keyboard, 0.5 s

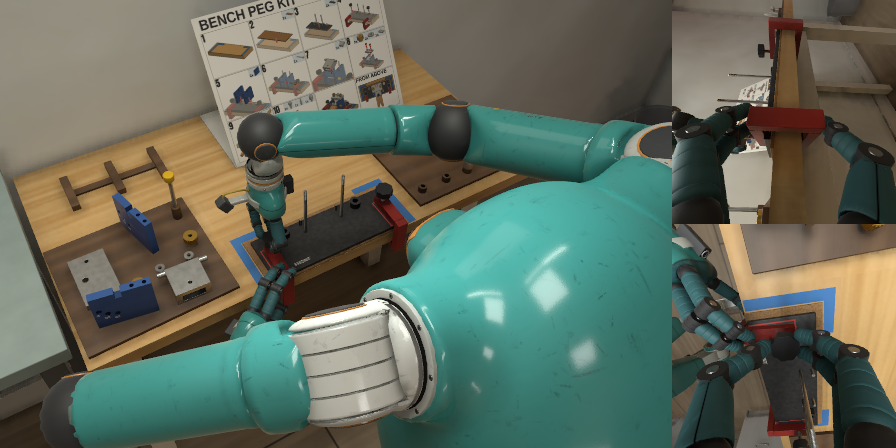R -90 870 723, 1 100 1, -44 -1 90, 24, tips 0 -21 145, 12 19 146, -12 21 147. L -63 943 669, 44 1 90, 0 100 -1, 70, tips 0 46 145, 12 -42 147, -12 -41 147. Base. Camera 934, 2 75 66, 100 -3 0

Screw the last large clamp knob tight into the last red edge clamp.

R> a2 e59 j1 x15 thumb 0 2 -1 index 0 -2 0 middle 0 -2 -1 L> x15
